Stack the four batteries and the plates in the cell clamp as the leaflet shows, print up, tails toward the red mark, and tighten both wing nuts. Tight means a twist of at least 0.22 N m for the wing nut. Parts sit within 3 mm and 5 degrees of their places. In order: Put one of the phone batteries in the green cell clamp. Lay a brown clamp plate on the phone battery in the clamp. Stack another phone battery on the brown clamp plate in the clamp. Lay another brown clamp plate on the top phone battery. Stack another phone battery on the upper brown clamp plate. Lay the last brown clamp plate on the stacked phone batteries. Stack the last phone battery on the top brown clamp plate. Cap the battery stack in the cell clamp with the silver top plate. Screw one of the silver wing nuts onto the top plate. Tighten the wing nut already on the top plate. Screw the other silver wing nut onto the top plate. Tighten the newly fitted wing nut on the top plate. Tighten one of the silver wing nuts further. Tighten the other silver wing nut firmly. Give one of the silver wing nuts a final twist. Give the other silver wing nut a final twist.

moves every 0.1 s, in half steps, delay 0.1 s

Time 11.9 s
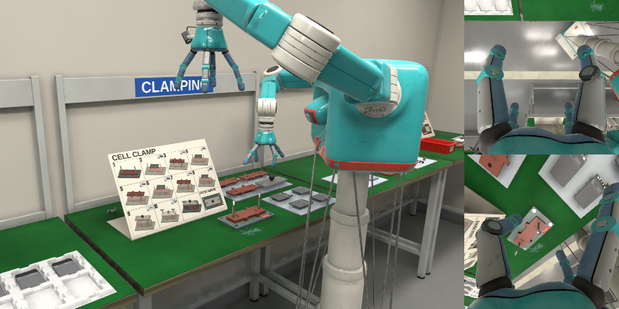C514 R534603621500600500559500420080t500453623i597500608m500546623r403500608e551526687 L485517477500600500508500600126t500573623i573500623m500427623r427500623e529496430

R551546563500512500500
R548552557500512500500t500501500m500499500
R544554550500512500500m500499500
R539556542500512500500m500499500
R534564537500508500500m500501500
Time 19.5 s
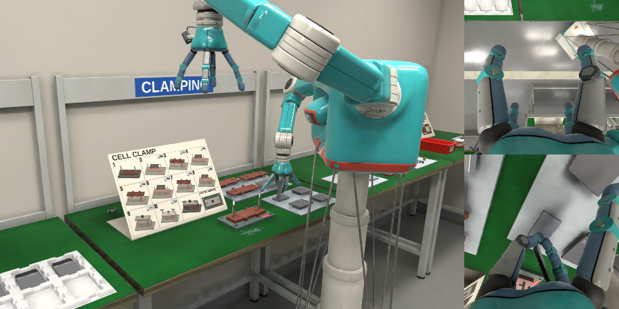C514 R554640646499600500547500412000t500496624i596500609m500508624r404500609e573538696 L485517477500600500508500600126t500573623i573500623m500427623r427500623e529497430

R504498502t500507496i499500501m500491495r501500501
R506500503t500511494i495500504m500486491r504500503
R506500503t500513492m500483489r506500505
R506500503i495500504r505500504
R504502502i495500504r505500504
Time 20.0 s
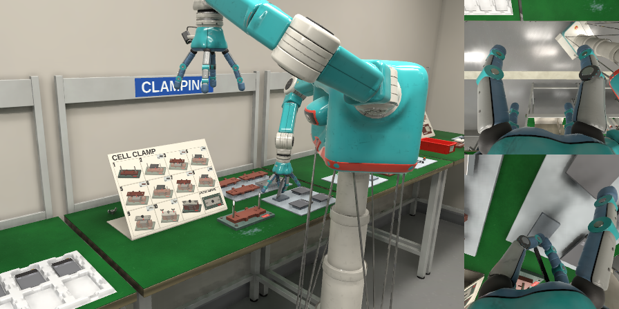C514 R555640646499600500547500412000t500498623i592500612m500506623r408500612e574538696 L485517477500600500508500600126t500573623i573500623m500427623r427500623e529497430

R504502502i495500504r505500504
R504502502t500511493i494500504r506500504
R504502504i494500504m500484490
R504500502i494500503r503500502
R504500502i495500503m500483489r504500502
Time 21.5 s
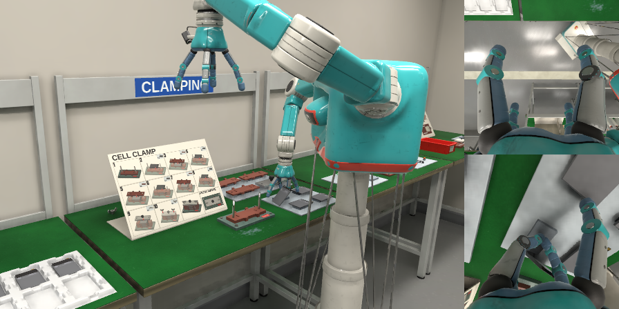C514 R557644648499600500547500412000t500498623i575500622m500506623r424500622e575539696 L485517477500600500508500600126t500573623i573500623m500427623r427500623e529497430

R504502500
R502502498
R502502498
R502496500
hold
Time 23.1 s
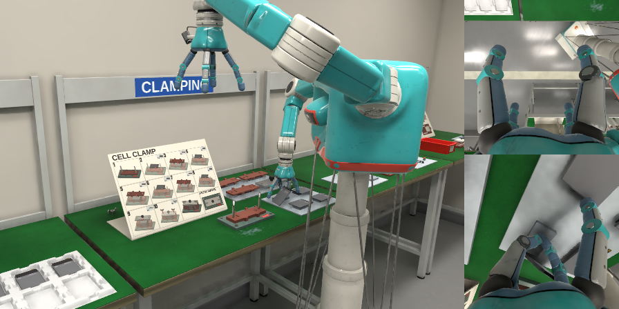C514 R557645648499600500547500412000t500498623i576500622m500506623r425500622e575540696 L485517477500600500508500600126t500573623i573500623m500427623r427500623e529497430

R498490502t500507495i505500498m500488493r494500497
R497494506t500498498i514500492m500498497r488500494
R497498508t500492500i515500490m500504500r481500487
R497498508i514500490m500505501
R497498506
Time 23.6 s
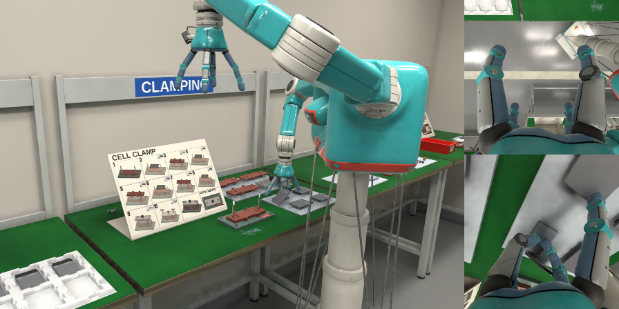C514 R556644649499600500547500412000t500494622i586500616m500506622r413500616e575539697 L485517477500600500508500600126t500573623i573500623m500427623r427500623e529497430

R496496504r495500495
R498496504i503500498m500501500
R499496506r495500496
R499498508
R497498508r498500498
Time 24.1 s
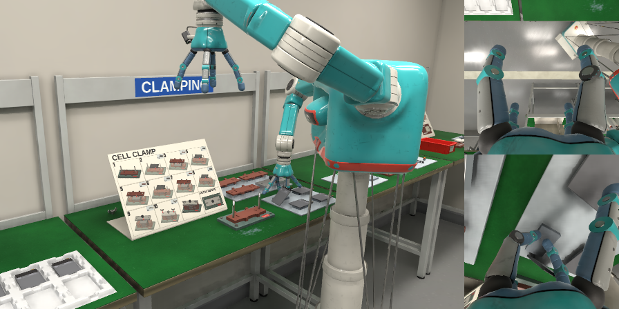C514 R556644650499600500547500412007t500490623i596500608m500511623r408500612e575538697 L485517477500600500508500600126t500573623i573500623m500427623r427500623e529497430

R497496506r498500498
R499496506
R499498506
R499498508
R501496508
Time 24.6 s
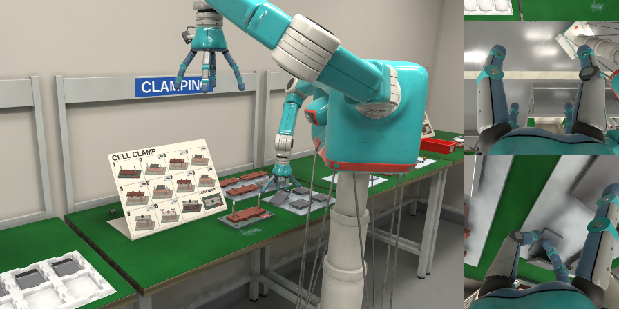C514 R555644652499600500547500412007t500490623i596500609m500510623r404500609e576537697 L485517477500600500508500600126t500573623i573500623m500427623r427500623e529497430

R501496506
R501496506
R501496508
R501496508
R503496508
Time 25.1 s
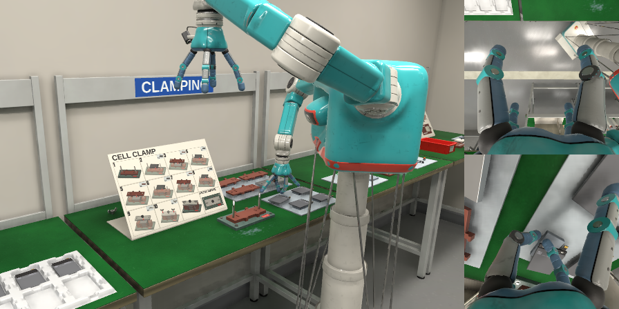C514 R555644654499600500547500412007t500490623i596500609m500511623r404500609e576536697 L485517477500600500508500600126t500573623i573500623m500427623r427500623e529497430

hold
hold
hold
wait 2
R499490492t500498500m500502500
R496482484t500495500m500504500
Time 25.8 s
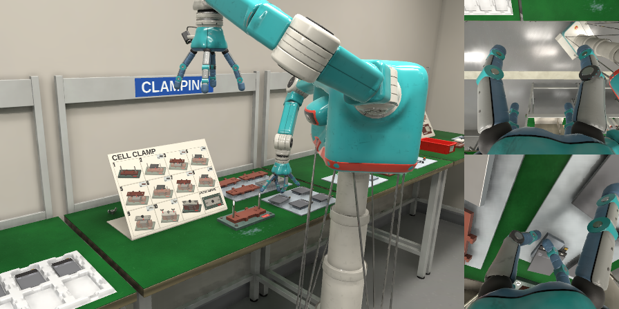C514 R555644655499600500547500412007t500490623i596500609m500511623r404500609e577535698 L485517477500600500508500600126t500573623i573500623m500427623r427500623e529497430

R495478474500498500500t500493500m500507500
R495480468500492500500t500496500m500504500
R492486467500480500500t500491500m500510500
R493494469500470500500t500496500m500505500
R495498470500466500500t500489500m500512500
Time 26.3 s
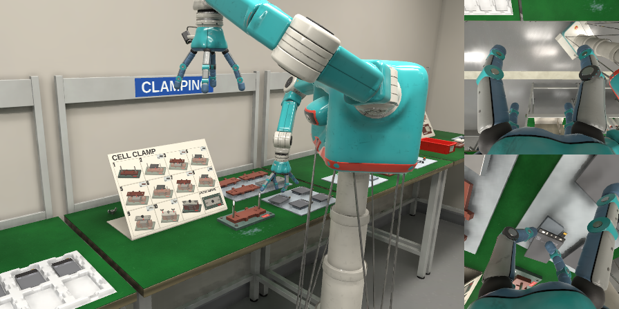C514 R553640648499600500556500417026t500480623i596500609m500519623r404500609e574536697 L485517477500600500508500600126t500573623i573500623m500427623r427500623e529497430

R495500472500464500500t500496500m500505500
R497498474500464500500t500490500m500511500
R497498476500464500500t500496500m500504500
R498500478500464500500t500489500m500511500
R498500480500466500500t500496500m500504500
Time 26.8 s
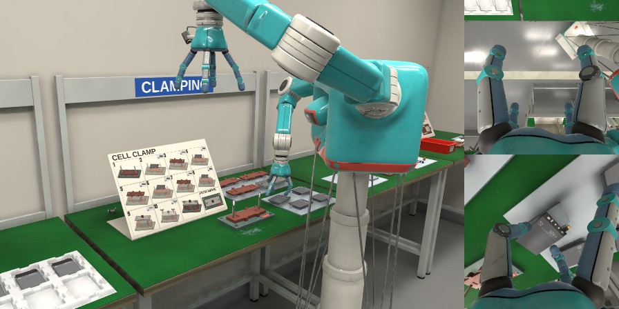C514 R552640640500600500581500441047t500470623i596500609m500530623r404500609e567539694 L485517477500600500508500600126t500573623i573500623m500427623r427500623e529497430

R498500484500472500500t500490500m500511500
R499498490500480500500t500489500m500512500
R499498494500490500500
hold
hold
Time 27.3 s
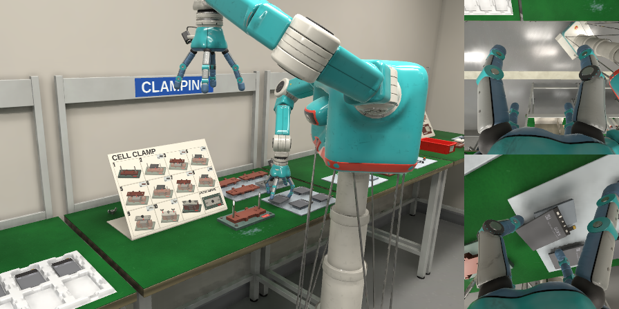C514 R551641637500600500591500458076t500455623i596500609m500544623r404500609e563540692 L485517477500600500508500600126t500573623i573500623m500427623r427500623e529497430

hold
hold
R504508500
R506518499
R506516499
R502510500
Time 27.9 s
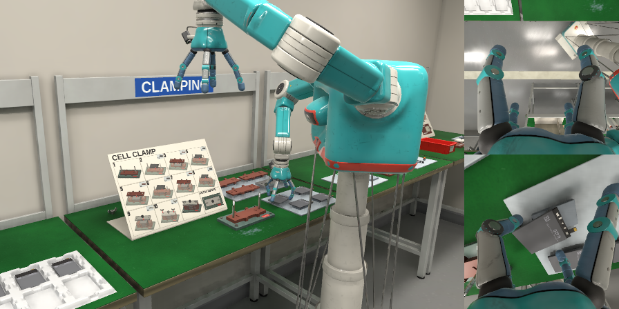C514 R552644637500600500591500457078t500454623i596500609m500545623r404500609e563542691 L485517477500600500508500600126t500573623i573500623m500427623r427500623e529497430

hold
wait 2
Rt500505500m500495500
hold
Rt500505500m500495500
Rt500505500m500495500
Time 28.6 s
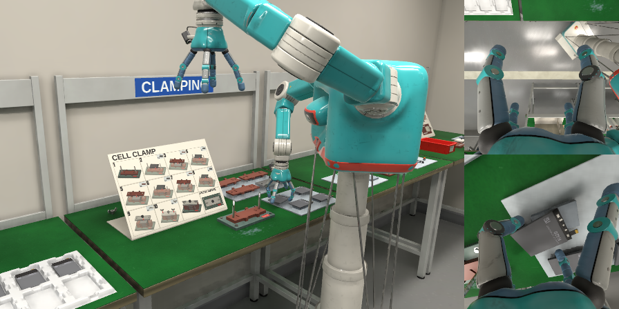C514 R552645637500600500591500458071t500458623i596500609m500542623r404500609e563543691 L485517477500600500508500600126t500573623i573500623m500427623r427500623e529497430

Rt500505500m500495500
Rt500505500m500495500
Rt500505500m500495500
Rt500505500m500495500
Rt500501500m500498500
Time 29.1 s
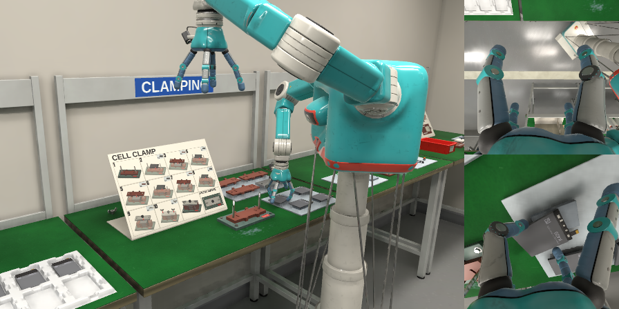C514 R552645637500600500591500457057t500465623i596500609m500536623r404500609e563543691 L485517477500600500508500600126t500573623i573500623m500427623r427500623e529497430

R502498500t500504499i499500501m500493499r502500502
Ri496500503m500493498r505500504
Rt500506499i495500504m500492498
Ri495500504r505500504
Ri495500504r505500504
Ri495500504r505500504
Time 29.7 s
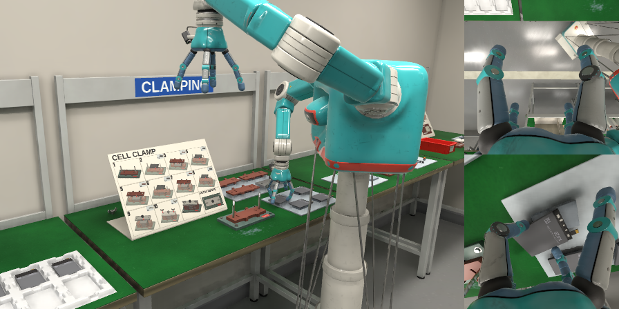C514 R552645637500600500591500457054t500466623i591500613m500534623r409500613e563543691 L485517477500600500508500600126t500573623i573500623m500427623r427500623e529497430

Ri496500503r504500503
hold
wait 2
R500500502
R498498504
R498498504
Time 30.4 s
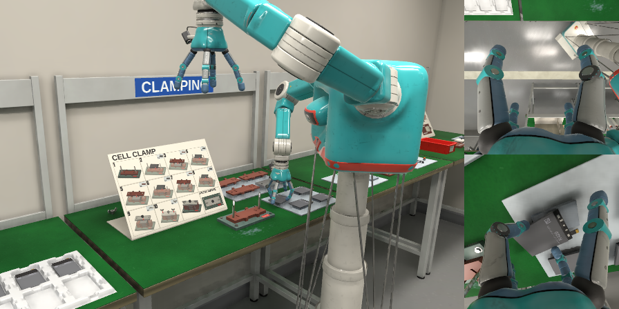C514 R551645637500600499591500458053t500467623i587500616m500533623r414500616e563543691 L485517477500600500508500600126t500573623i573500623m500427623r427500623e529497430

hold
Rt500503499
Rt500501500m500498500
Rt500499500m500501500
Rt500497500m500502500
Rt500496500m500504500
R500498502t500495500m500505500
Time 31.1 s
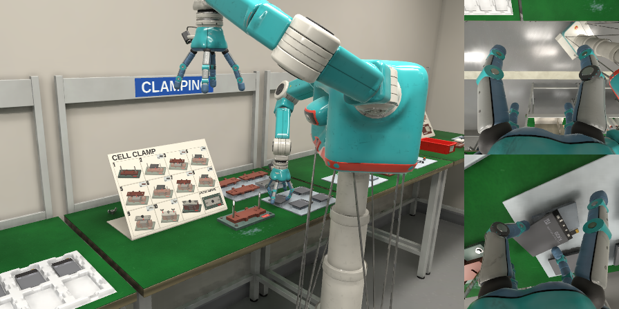C514 R551645638500600500591500457055t500466623i587500616m500534623r414500617e563543691 L485517477500600500508500600126t500573623i573500623m500427623r427500623e529497430

Rt500493500i505500497m500507500r495500496
Rt500495500i507500495r493500494
Ri506500495r492500494
Rm500501500r494500495
R500498500i503500497
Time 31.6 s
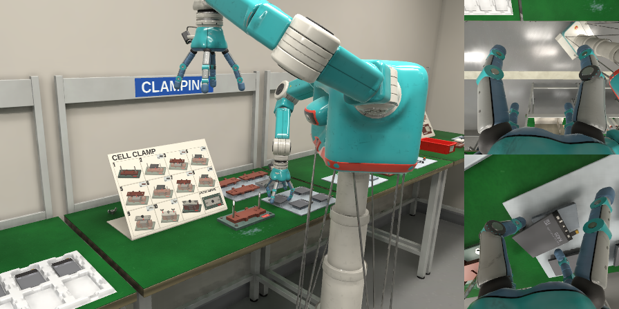C514 R551645638500600500591500458069t500459623i592500613m500541623r406500611e563543691 L485517477500600500508500600126t500573623i573500623m500427623r427500623e529497430

R500502498i506500495r499500499
R500504498i505500496 L502498500
R502502500r498500498
Rr497500497
hold
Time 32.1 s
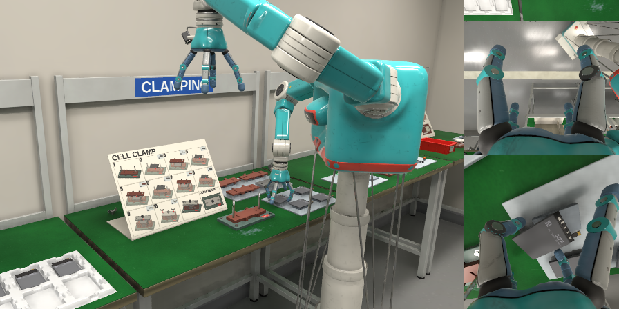C514 R551646638500600500591500458069t500459623i596500609m500541623r407500611e563544690 L485518477500600500508500600126t500573623i573500623m500427623r427500623e529497430

hold
R504498498500494500500
R506500497500490500500
R506498497
R502496500500498500500
hold
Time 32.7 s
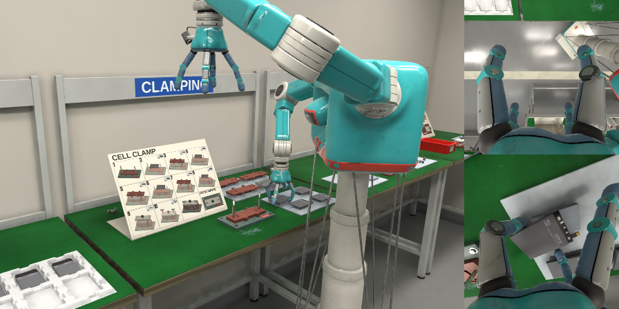C514 R552646637500600500592500462069t500459623i596500609m500541623r407500611e563544690 L485518477500600500508500600126t500573623i573500623m500427623r427500623e529497430

R500498500
Rt500504500m500496500r497500497
Rt500505500
Rm500495500
Rt500505500m500496500
Rt500505500m500496500
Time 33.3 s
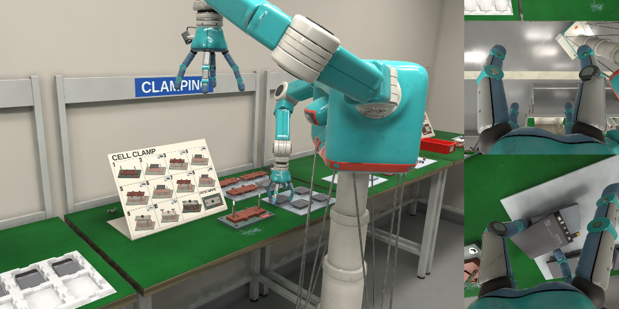C514 R552646637500600500592500462061t500463623i596500609m500538623r407500611e562544690 L485518477500600500508500600126t500573623i573500623m500427623r427500623e529497430

Rt500502500m500497500r497500497
Rt500503499i498500502m500493499r499500499
Ri496500504r501500501
Rt500505499i495500504m500492499r502500502
Ri495500504
Ri496500503r502500501
Ri496500503r502500501
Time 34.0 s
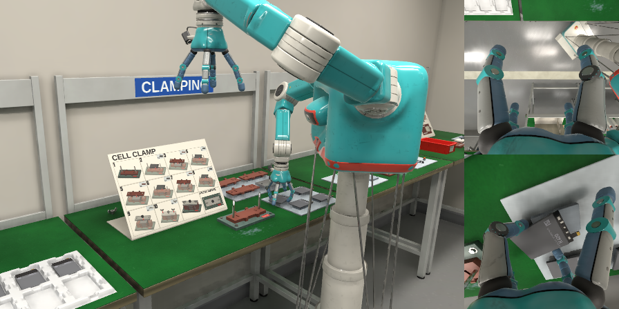C514 R552646637500600500592500462058t500465623i591500613m500536623r409500613e562544690 L485518477500600500508500600126t500573623i573500623m500427623r427500623e529497430

hold
Ri497500502r504500503
Rr505500503
R502496500
R502494500i498500501
R500490500
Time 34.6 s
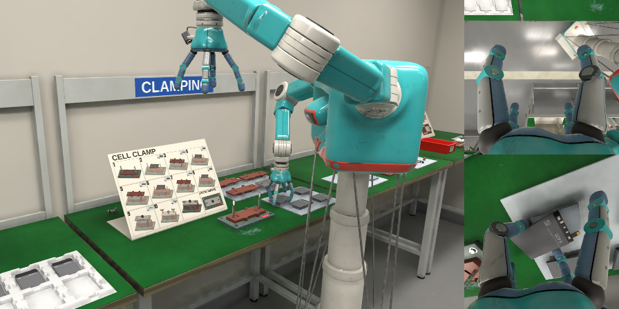C514 R552646637500600500592500462058t500465623i586500616m500536623r416500618e562544690 L485518477500600500508500600126t500573623i573500623m500427623r427500623e529497430

R500484500
R502480502i498500501r501500501
R502478502
R502480500
R500486500
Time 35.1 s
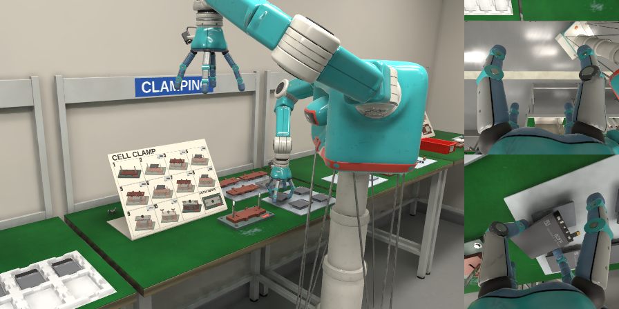C514 R552642637500600499592500462058t500465623i583500618m500536623r417500618e563542691 L485518477500600500508500600126t500573623i573500623m500427623r427500623e529497430

hold
R502496500
hold
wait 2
R495478492
R488458485
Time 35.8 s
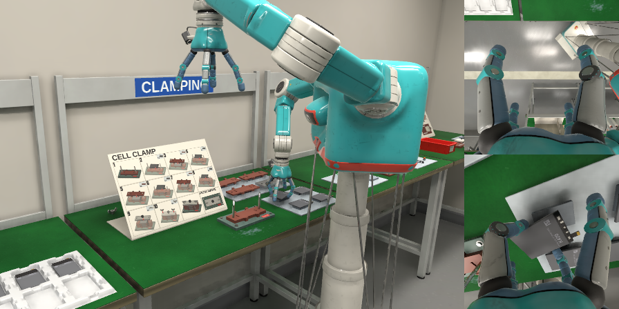C514 R552641637500600500592500462058t500465623i583500618m500536623r417500619e563541692 L485518477500600500508500600126t500573623i573500623m500427623r427500623e529497430

R477442474
R468436465
R463444458500504500500
R463460452500510500500
R458472444502516500500
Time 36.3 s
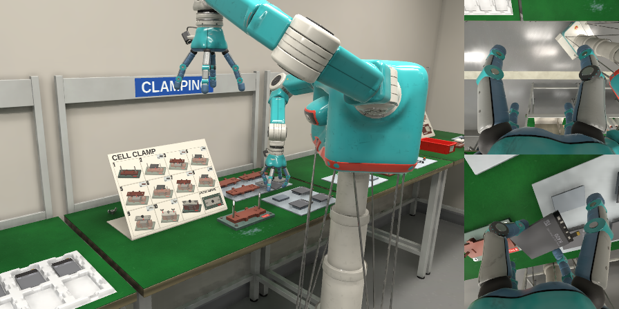C514 R544627628500600500591500460058t500465623i583500618m500536623r417500619e557535690 L485518477500600500508500600126t500573623i573500623m500427623r427500623e529497430

R455478438502520500500e441514454 L502496500
R451484435500522500500
R449488435500522500500
R447492435500516500500
R447496437500510500500
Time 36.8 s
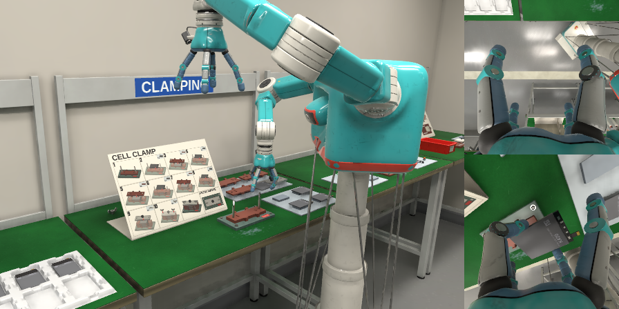C514 R530623611500600500582500443058t500465623i583500618m500536623r417500619e542539678 L485518477500600500508500600126t500573623i573500623m500427623r427500623e529497430

R445502439
R445506441
R455506455
R471504469
R484500484
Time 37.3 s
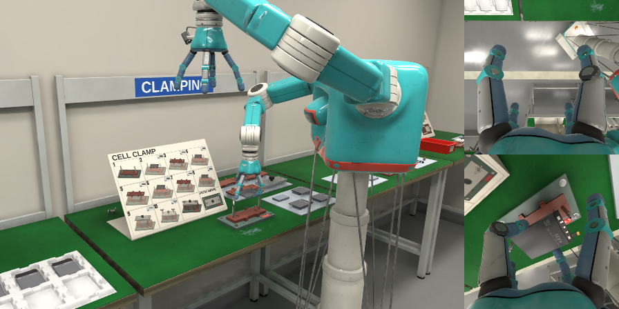C514 R516625596501600501580500441058t500465623i583500618m500536623r417500619e531544662 L485518477500600500508500600126t500573623i573500623m500427623r427500623e529497430

hold
hold
hold
hold
R502506502
R502518504
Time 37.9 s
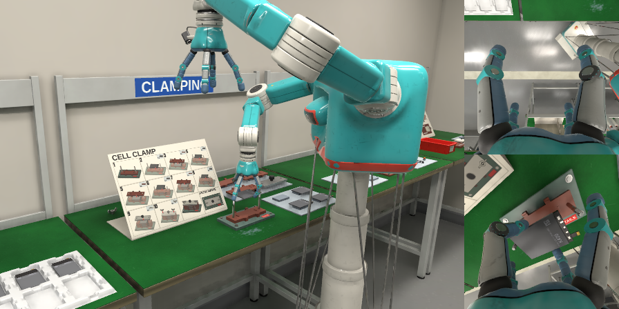C514 R515625595500600500581500441058t500465623i583500618m500536623r417500619e530544660 L485518477500600500508500600126t500573623i573500623m500427623r427500623e529497430

R502528502
R502532500
R502532500
R500532500
R500532500
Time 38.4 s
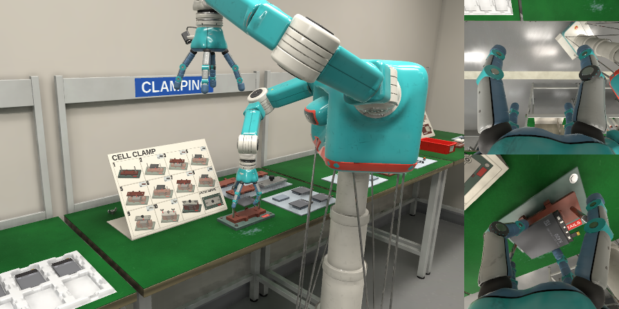C514 R515634595500600500580500441058t500465623i583500618m500536623r417500619e531549659 L485518477500600500508500600126t500573623i573500623m500427623r427500623e529497430

R500530502
R500526502
R502518502
R502508500
hold
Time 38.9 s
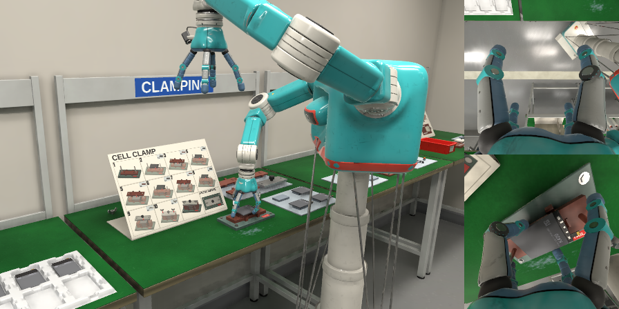C514 R514642596500600500580500441058t500465623i583500618m500536623r417500619e533554657 L485518477500600500508500600126t500573623i573500623m500427623r427500623e529497430

hold
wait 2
R502496500500502500500
R504498498
R504500498
R504502500
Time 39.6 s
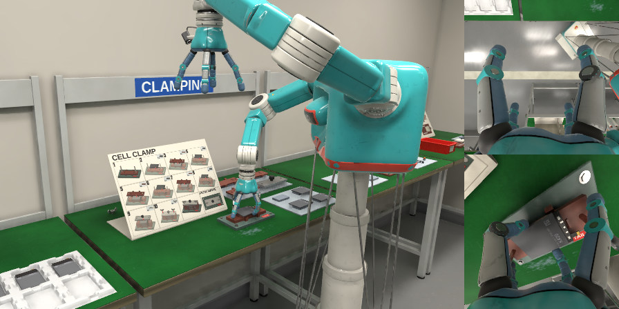C514 R515643596500600500580500440058t500465623i583500618m500536623r417500619e533554656 L485518477500600500508500600126t500573623i573500623m500427623r427500623e529497430

hold
R502498498
R502498498
R502500500
R502500500
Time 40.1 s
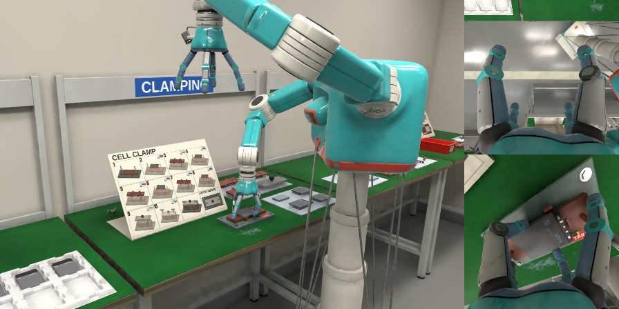C514 R515644595500600500580500440058t500465623i583500618m500536623r417500619e533555656 L485518477500600500508500600126t500573623i573500623m500427623r427500623e529497430

R502500500
R502496500
hold
hold
hold
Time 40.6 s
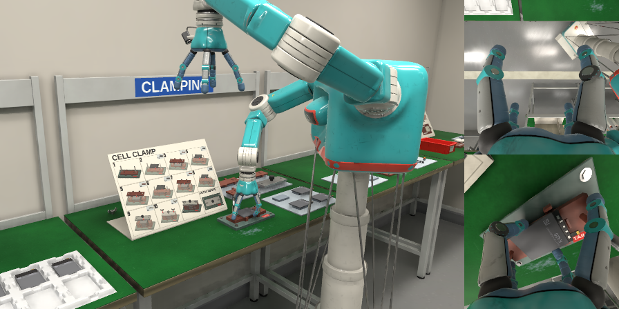C514 R515644595500600500580500440058t500464623i583500618m500536623r417500619e533555656 L485518477500600500508500600126t500573623i573500623m500427623r427500623e529497430

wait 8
R500498500
hold
hold
R502498500
R500500500
hold
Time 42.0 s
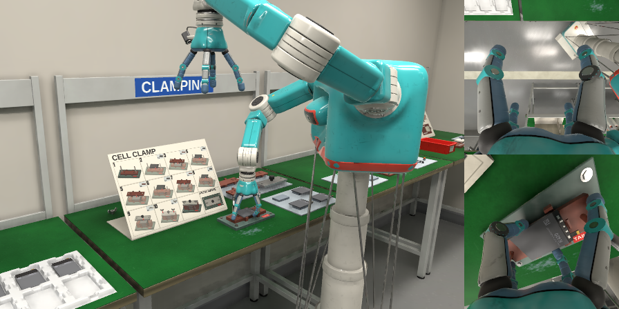C514 R515644595500600500580500440058t500464623i583500618m500536623r417500619e533555656 L485518477500600500508500600126t500573623i573500623m500427623r427500623e529497430

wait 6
R502496500
R502496502
R502496502
hold
hold
R502498502
hold
hold
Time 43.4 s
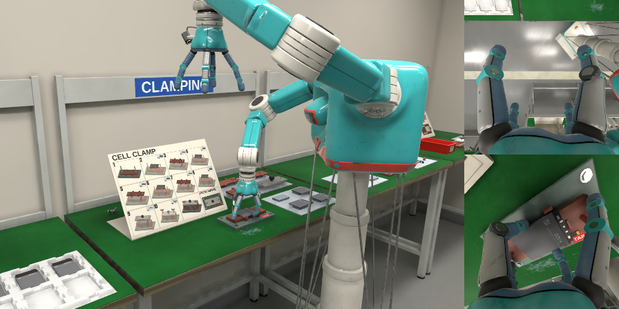C514 R515644596500600500580500440058t500465623i583500618m500536623r417500619e533555656 L485518477500600500508500600126t500573623i573500623m500427623r427500623e529497430

hold
hold
hold
hold
hold
hold
hold
R500498498
hold
R502498500
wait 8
Rt500503499m500496499
Rt500499500m500499500
Rt500498500m500502500
R502498500t500497500m500503500
Rt500497500m500504500
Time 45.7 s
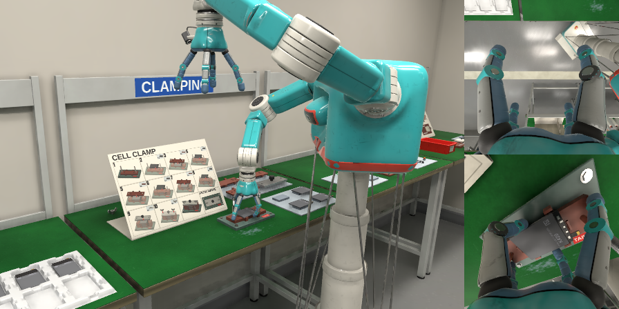C514 R515645596500600500580500440061t500463623i583500618m500537623r417500618e533556656 L485518477500600500508500600126t500573623i573500623m500427623r427500623e529497430

Rt500495500i504500498m500505500r496500498
Ri508500495r492500494
Ri510500493r491500493
Ri508500494r496500496
Ri505500495r496500497
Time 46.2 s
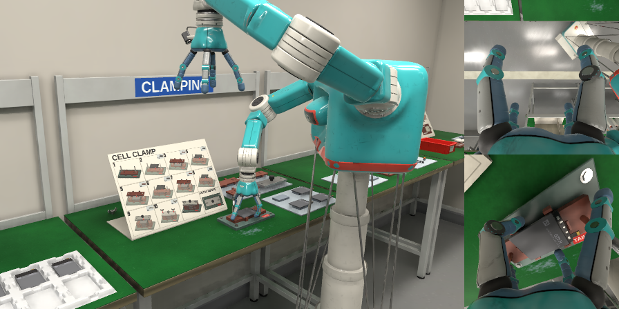C514 R515645596500600500580500440071t500458623i592500613m500542623r411500615e533556656 L485518477500600500508500600126t500573623i573500623m500427623r427500623e529497430

Ri503500497
Ri502500498r496500497
R502490498i502500498r497500497
R502478498i502500498r497500497
R500462500r497500497
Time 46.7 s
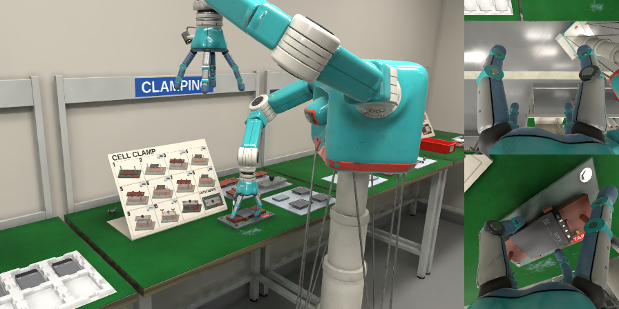C514 R515644595500600500580500440071t500457623i593500611m500542623r408500612e533555656 L485518477500600500508500600126t500573623i573500623m500427623r427500623e529497430

R502444500i502500498r498500498
R502434500i502500498
R500430502i502500498
R500440502i502500498r496500497
R502460502
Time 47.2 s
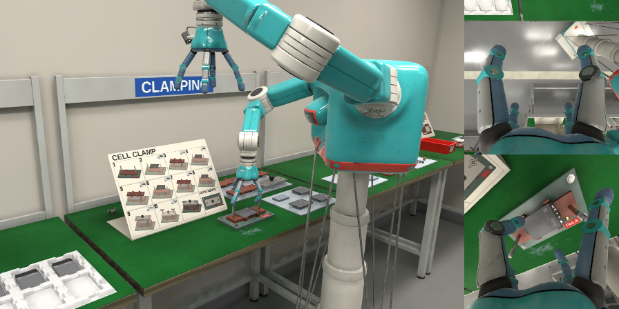C514 R515628596500600500580500440071t500457623i591500613m500542623r410500614e531547660 L485518477500600500508500600126t500573623i573500623m500427623r427500623e529497430

R502476500
Ri504500497r497500497
Rr497500497
Rr497500497
Ri503500497
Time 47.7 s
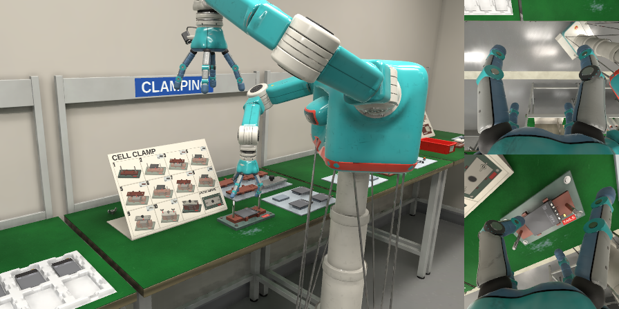C514 R515624596500600500580500440071t500457623i593500612m500542623r407500611e531544661 L485518477500600500508500600126t500573623i573500623m500427623r427500623e529497430

Ri503500497
Ri503500497
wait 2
R508494521
R515490547
R520486572
R523484588
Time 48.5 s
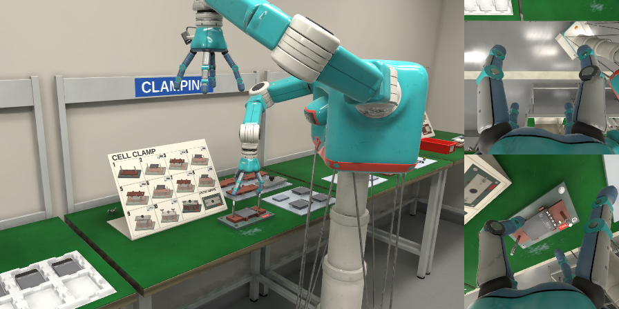C514 R517623603500600500580500440071t500457623i593500611m500542623r407500611e533543666 L485518477500600500508500600126t500573623i573500623m500427623r427500623e529497430

R520486594
R514490593
R510492589
R507492584500502500500
R499496583500514500500
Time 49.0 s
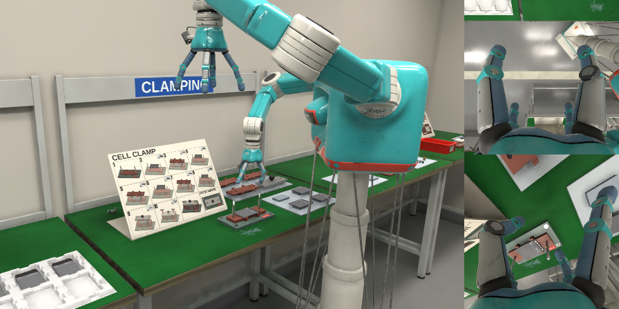C514 R521621628500600500580500440071t500457623i593500611m500542623r407500611e547534684 L485518477500600500508500600126t500573623i573500623m500427623r427500623e529497430

R491502581500526500500t500501500
R485506582500530500500
R483508582500534500500
R484512576500534502500
R483518570500532502500e515494508
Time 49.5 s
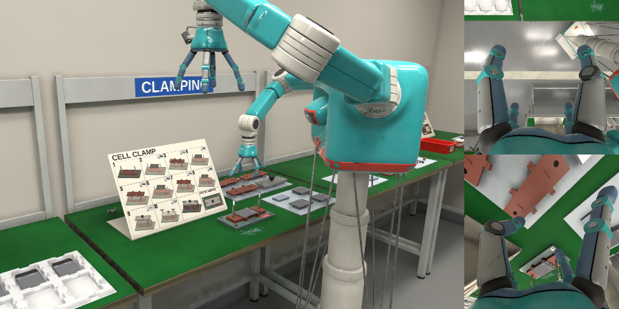C514 R517623651500600500562500421070t500458623i593500611m500542623r407500611e559528692 L485518477500600500508500600126t500573623i573500623m500427623r427500623e529497430

R486526558500530500500
R489532543500526500500
R495540527500514500500
R497540512
R500526504
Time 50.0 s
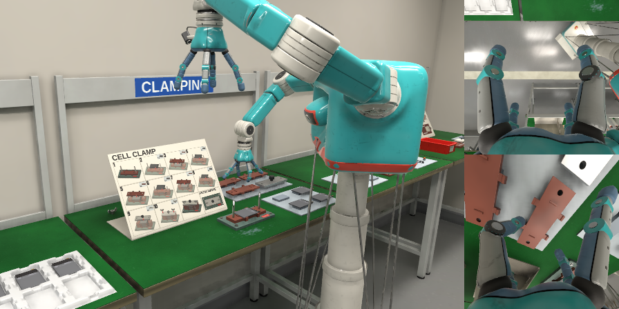C514 R514633663500600500544500410070t500458623i593500611m500542623r407500611e561531693 L485518477500600500508500600126t500573623i573500623m500427623r427500623e529497430

hold
hold
hold
hold
R500504500
R500512500
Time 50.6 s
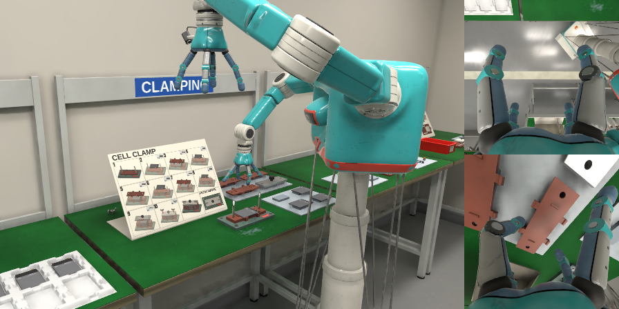C514 R514635663500600500544500410070t500458623i593500611m500542623r407500611e560533692 L485518477500600500508500600126t500573623i573500623m500427623r427500623e529497430

R502520500
R502526502
R502528502
R502526500
R502520500
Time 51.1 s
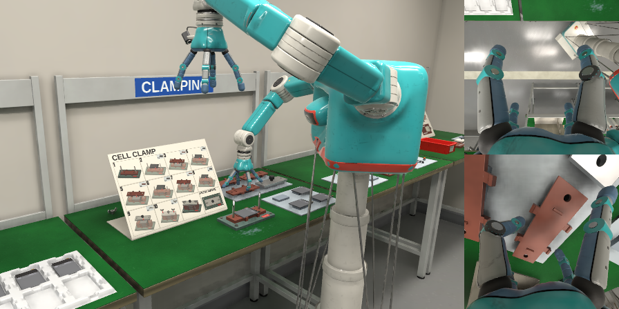C514 R514643663500600500544500410070t500458623i593500611m500542623r407500611e559538690 L485518477500600500508500600126t500573623i573500623m500427623r427500623e529497430

R502514498
R502506500
hold
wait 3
Rt500505500m500495500
R500496502
